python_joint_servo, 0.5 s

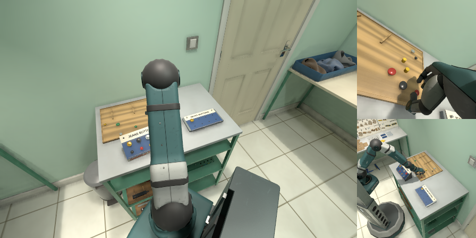R joints 53 37 111 -5 6, 415 -445 41, 5 4 -100, 53 -85 0, 17, tips 17 24 106, 17 70 107, 6 43 74. Torso joints 655. Base. Head -60 46. Camera -20 103 748, 35 -60 -72, -87 -50 0
arm.servo_j([0.930, 0.641, 1.938, -0.083, 0.108])
arm.gripper.move(0.017)
arm.move_thumb(0.017, 0.024, 0.106)
arm.move_index(0.017, 0.070, 0.107)
arm.move_middle(0.006, 0.043, 0.074)
torso.move(0.655)
base.move(0.000, 0.000, 0.000)
head.move(-1.049, 0.800)

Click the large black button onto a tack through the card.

arm.servo_j([0.900, 0.692, 1.920, -0.116, 0.116])
arm.gripper.move(0.018)
arm.move_index(0.017, 0.069, 0.107)
